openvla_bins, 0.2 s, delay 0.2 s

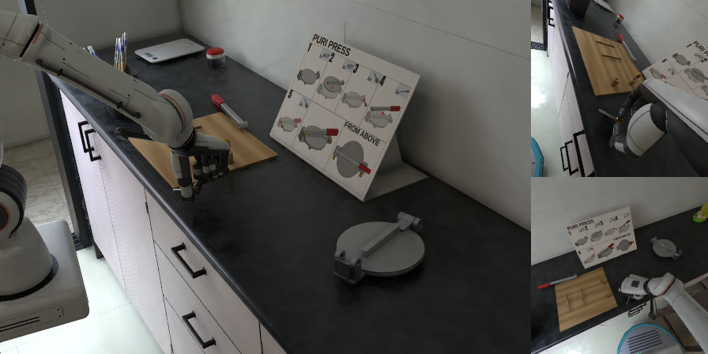R -155 40 1529, 6 87 49, 31 -48 82, 2, tips 24 49 154, 26 81 157, 9 63 92, -15 60 82, -31 58 74. Base. Camera 798, -6 -87 -49

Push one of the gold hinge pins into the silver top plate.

127 128 128 128 128 128 1 128 128 128 128 128 128 128 128 128 128 128 128 128 128 128 148 128 128
